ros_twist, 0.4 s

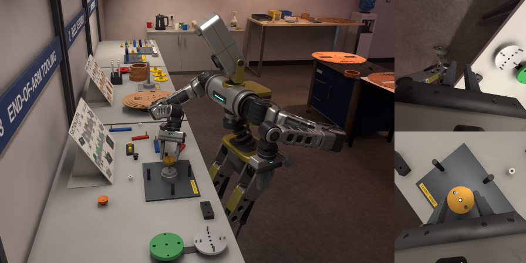R 376 39 112, 29 34 -89, 76 -65 0, 57. L 199 470 187, 0 0 -100, 100 6 0, 20. Base. Camera 876 1262 877, -42 -80 -43, -89 45 2

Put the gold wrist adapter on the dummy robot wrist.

right_twist: {linear: {x: 0.001, y: 0.000, z: -0.023}, angular: {x: 0.00, y: 0.00, z: 0.00}}
right_gripper: {position: 0.047}
left_twist: {linear: {x: 0.000, y: 0.000, z: 0.000}, angular: {x: 0.00, y: 0.00, z: 0.00}}
left_gripper: {position: 0.020}
cmd_vel: {linear: {x: 0.000, y: 0.000}, angular: {z: 0.000}}
